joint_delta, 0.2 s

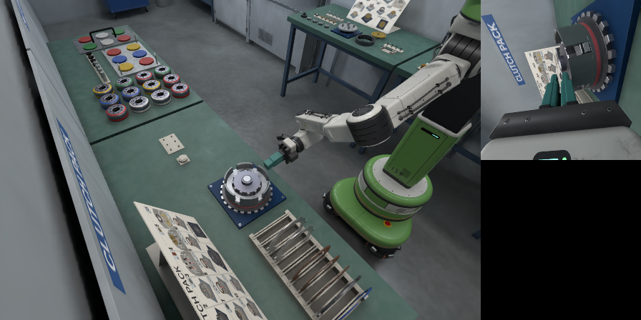R joints -2 76 128 101 3 -101 143, 825 -243 976, 98 -1 -21, -21 0 -98, 9. Torso joints 577. Base. Camera 1280 207 1721, -38 -54 -75, -82 58 1

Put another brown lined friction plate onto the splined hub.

R484508494530500494484509 B500500500
